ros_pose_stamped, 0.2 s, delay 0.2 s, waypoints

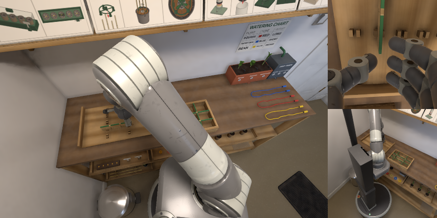R 411 406 111, 11 3 -99, 95 29 12, 14, tips 0 -20 176, 30 17 178, 0 17 178, -30 18 178. Base. Head 5 58. Camera 9 163 885, 53 5 -85, 9 -100 0
pose: {position: {x: 0.4114, y: 0.4062, z: 0.1113}, orientation: {x: 0.593, y: 0.803, z: 0.045, w: 0.037}}
gripper: {position: 0.0136}
thumb: {thumb_x: 0.0000, thumb_y: -0.0197, thumb_z: 0.1762}
index: {index_x: 0.0303, index_y: 0.0172, index_z: 0.1783}
middle: {middle_x: 0.0000, middle_y: 0.0172, middle_z: 0.1781}
ring: {ring_x: -0.0303, ring_y: 0.0176, ring_z: 0.1784}
base: {forward: 0.0000, left: 0.0000, turn_left: 0.000}
head: {pan: 0.088, tilt: 1.012}

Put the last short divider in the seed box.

pose: {position: {x: 0.3962, y: 0.4651, z: 0.0963}, orientation: {x: 0.593, y: 0.803, z: 0.048, w: 0.038}}
gripper: {position: 0.0134}
thumb: {thumb_x: 0.0000, thumb_y: -0.0203, thumb_z: 0.1763}
index: {index_x: 0.0303, index_y: 0.0163, index_z: 0.1783}
middle: {middle_x: 0.0000, middle_y: 0.0158, middle_z: 0.1781}
ring: {ring_x: -0.0303, ring_y: 0.0181, ring_z: 0.1784}
base: {forward: -0.0001, left: 0.0000, turn_left: 0.000}
head: {pan: 0.090, tilt: 1.012}
